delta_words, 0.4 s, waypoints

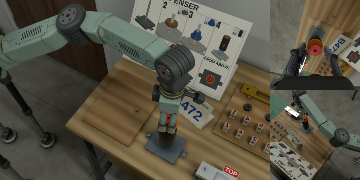R 65 809 439, -1 100 -1, 20 1 98, 58. Camera 1005, -3 83 55, 100 4 0

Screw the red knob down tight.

R right 0 tipaway 0 close 40
